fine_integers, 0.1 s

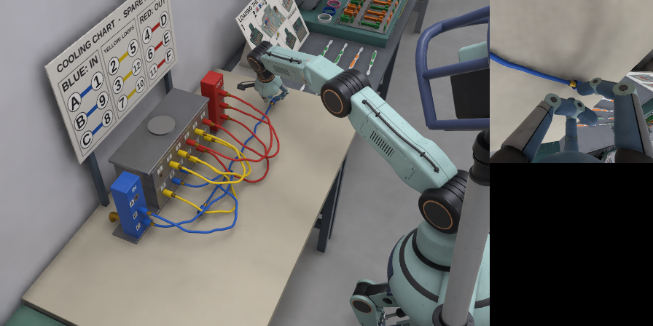R 594 -393 889, 0 -33 -94, 0 -94 33, 26, tips 0 28 103, 16 9 132, -15 8 132. Base. Camera 89 896 2014, 30 -63 -72, -91 -42 -1
59369,-39258,88902,28025,-13,-59,2643,0,2809,10257,1571,903,13234,-1523,850,13241,0,0,0

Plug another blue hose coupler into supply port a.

59504,-39305,86801,28040,-45,-33,2651,0,2807,10254,1572,898,13242,-1541,867,13256,7,1,1
